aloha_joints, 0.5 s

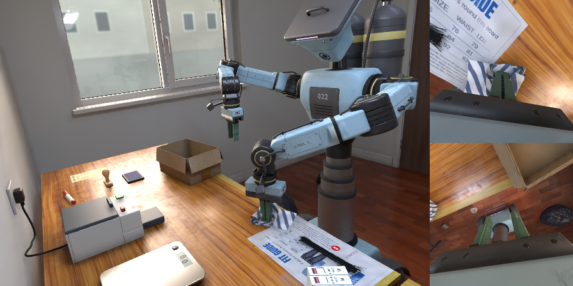R joints 114 43 -110 110 -75 81 -107, 419 -188 181, 1 0 -100, -17 -99 0, 40. L joints 91 22 -112 69 99 -70 73, 546 155 18, 0 0 -100, 47 -89 0, 3. Torso joints 181. Camera 1046 757 510, -47 -83 -30, -85 52 -9
[1.582, 0.389, -1.949, 1.212, 1.721, -1.228, 1.278, 0.02, 1.997, 0.746, -1.924, 1.916, -1.301, 1.417, -1.876, 0.37, 0.181]

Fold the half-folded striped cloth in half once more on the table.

[1.553, 0.270, -1.916, 1.127, 1.710, -1.251, 1.132, 0.06, 1.997, 0.746, -1.924, 1.914, -1.301, 1.417, -1.877, 0.37, 0.181]
